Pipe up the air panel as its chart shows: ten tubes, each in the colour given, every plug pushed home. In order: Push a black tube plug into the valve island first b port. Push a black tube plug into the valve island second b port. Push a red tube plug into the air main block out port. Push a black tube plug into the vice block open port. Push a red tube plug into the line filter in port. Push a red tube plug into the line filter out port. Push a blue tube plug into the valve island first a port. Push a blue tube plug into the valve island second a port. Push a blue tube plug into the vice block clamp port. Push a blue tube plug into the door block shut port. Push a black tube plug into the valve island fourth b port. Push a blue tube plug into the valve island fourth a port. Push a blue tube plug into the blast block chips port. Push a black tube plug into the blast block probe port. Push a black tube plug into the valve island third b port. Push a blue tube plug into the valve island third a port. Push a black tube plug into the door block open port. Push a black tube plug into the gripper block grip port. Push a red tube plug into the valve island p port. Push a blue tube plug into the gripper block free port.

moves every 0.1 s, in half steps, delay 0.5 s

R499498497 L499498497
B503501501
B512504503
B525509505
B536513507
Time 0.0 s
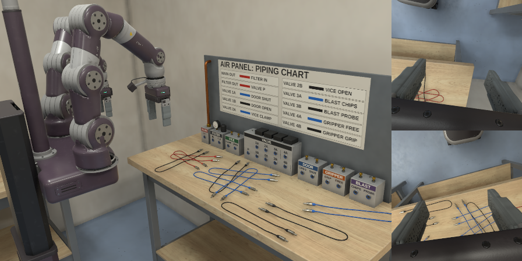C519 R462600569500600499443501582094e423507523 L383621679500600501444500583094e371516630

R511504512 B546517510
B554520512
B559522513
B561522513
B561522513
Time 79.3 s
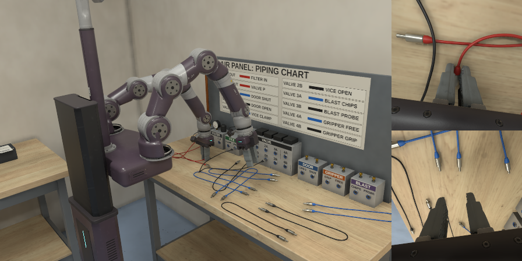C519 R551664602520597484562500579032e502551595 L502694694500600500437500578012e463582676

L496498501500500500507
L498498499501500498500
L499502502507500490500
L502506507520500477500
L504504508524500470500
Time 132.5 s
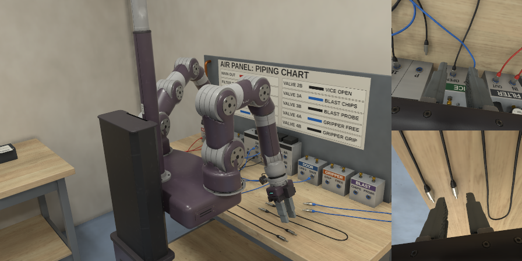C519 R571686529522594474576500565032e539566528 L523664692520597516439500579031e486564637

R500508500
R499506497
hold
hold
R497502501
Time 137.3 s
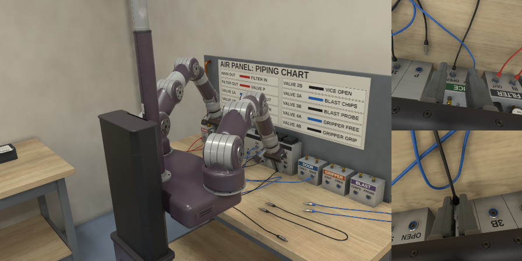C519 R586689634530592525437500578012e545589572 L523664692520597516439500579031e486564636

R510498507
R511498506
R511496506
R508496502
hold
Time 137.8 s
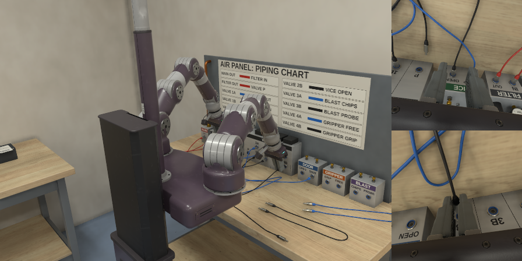C519 R587688636527594521438500578012e546592573 L523664692520597516439500579031e486564636

hold
hold
R509496505503500497500
R514496509
R519496512503500497500
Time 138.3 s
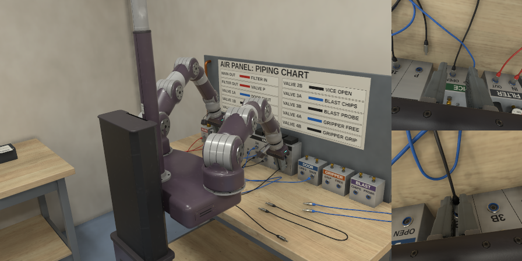C519 R589688637526594521437500578012e547595573 L523664692520597516439500579031e486564636

R522496516
hold
hold
R507494504
R502496501
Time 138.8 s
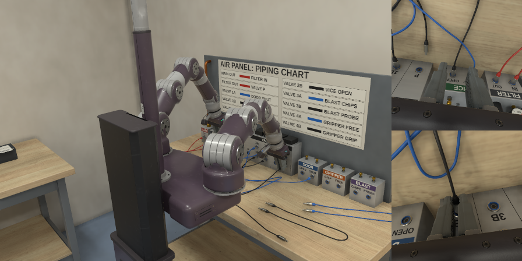C519 R590688638526594521437500578012e548597574 L523664692520597516439500579031e486564636

R499496497503500499500
R496496494500500500500
R494496494
hold
hold
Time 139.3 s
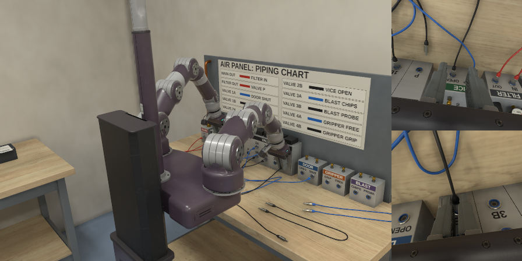C519 R592689639526594521437500578012e548599574 L523664692520597516439500579031e486564637

R497496495
hold
hold
hold
R499498496
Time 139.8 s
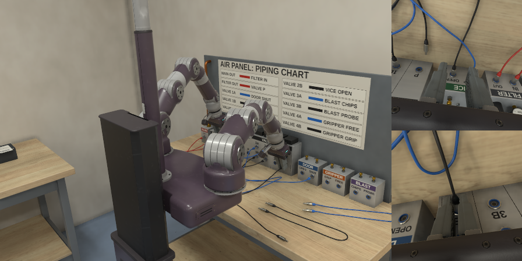C519 R592689639527594521437501578012e548597574 L523665692520597516439500579031e486564636

hold
hold
hold
R499498496500500500520 L499498496500498500500
L497502482500486500500
R497494495 L494508467502470501500
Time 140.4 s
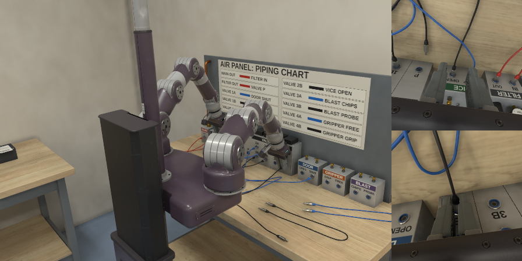C519 R592689639527594521437500578012e548597574 L523664692520597516439500579031e486564636

R488476486 L491512455502450501500
R477458474499496502500 L491512451503438499500
R472450455497488503500 L489512450501432498500
R473454441494478506500 L487512454500430500500
R473462422491466510500 L487512456499430502500
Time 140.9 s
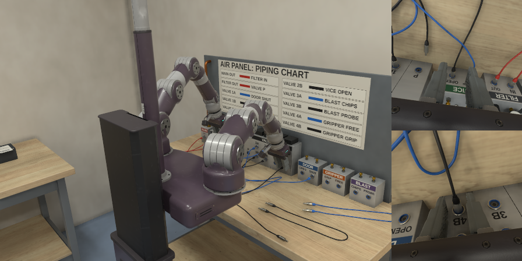C519 R591689639527594521437501578032e548597574 L523665690519597517434500575031e486563636

R474472405486456512500 L490510459502430501500
R474478393484448512500 L488510458502430501500
R473482386482440509500 L489510456502428501500
R472482384483434507500 L487510456502428501500
R472482386486432506500 L488510458502430501500
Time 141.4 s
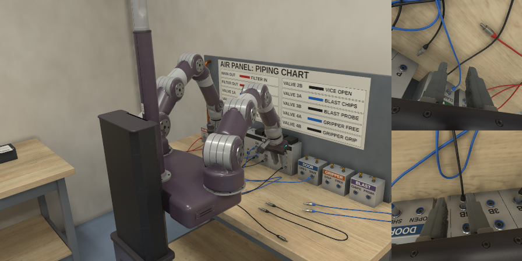C519 R586678629522595522428500570032e547581570 L520669679507596526404500526031e491559629

R471482388491432503500 L489510456501430503500
R471484388496432501500 L489510455501430503500
R470482383500432500500 L489512455502430501500
R470480379506432502500 L489514450500430500500
R471480375509434505500 L489514448500430500500
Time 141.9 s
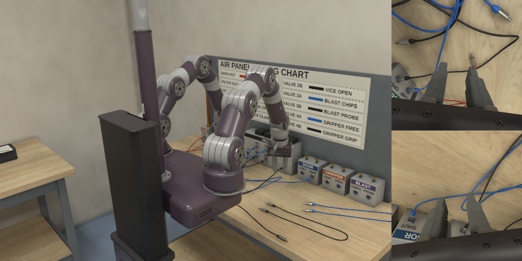C519 R579673602504599515403501524032e549563557 L517673668490596526407500463031e496561624

R471480375508438507500 L492516447501432503500
R473482386508448507500 L494522448501436503500
R477486402506460506500 L494524452500440500500
R482490425503474505500 L495526465500454500500
R487492450501484503500 L496524480500470500500
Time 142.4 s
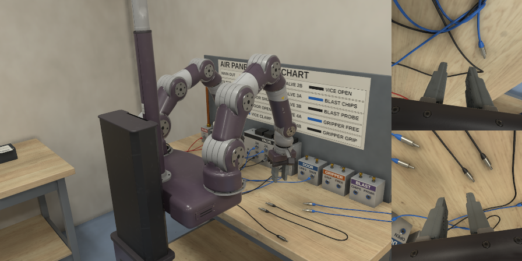C519 R571668572494598516407500464032e549551540 L515676656476596515448500415031e500564621

R491496474499492502500 L496514492500486500500
hold
R499498497 L498500499
hold
hold
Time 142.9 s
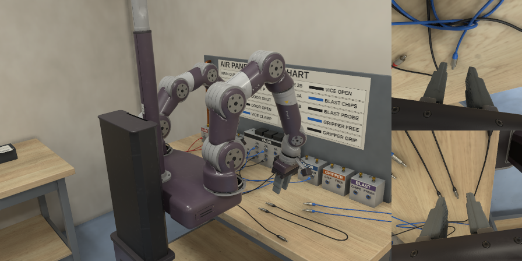C519 R566664547483597519426500433032e547546522 L514683645470595501497500400031e504568620

hold
hold
R497500501 L497498501
hold
hold
hold
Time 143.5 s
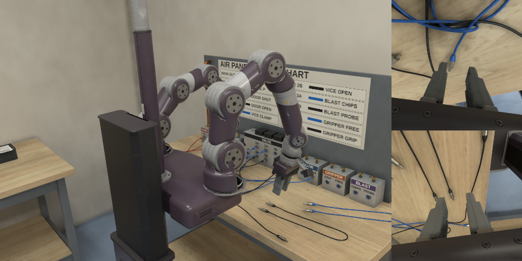C519 R565664545482597519427500431032e547546520 L514684644470595500501500400031e504570621

L491516503501504498500
L485532508501506498500
L483540507501506498500
R498498499 L486536506500506500500
L489528503
L494518500
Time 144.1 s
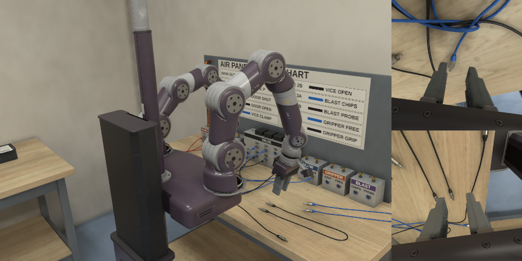C519 R565664545482597518427500431032e547546520 L513684645470596500500500400031e504570621

L498512499501500498500
L498508499
hold
hold
hold
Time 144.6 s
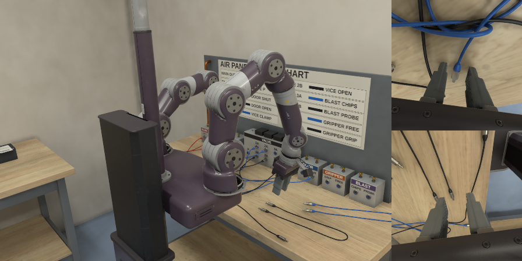C519 R565664545482597518427500431032e547546520 L510694646470596501496500400031e505577624

L498502499500500500469
L496500499
hold
hold
hold
hold
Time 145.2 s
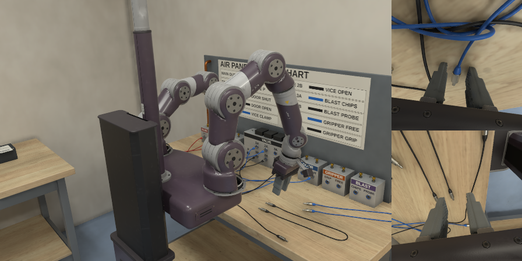C519 R565664545482597519427500431032e547546520 L510695646471596501496500400031e505578625

hold
L501480496
L508458496500506500500
L525448495500522500500
L540454492499538502500
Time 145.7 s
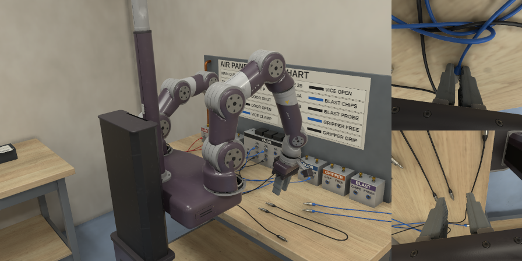C519 R565664545482597519427500431032e547546520 L510695647472596502496501400012e505578625

L557464491499552502500
L569472488498564499500
L569478488499570497500
L567482488501572498500
L562484489501572498500
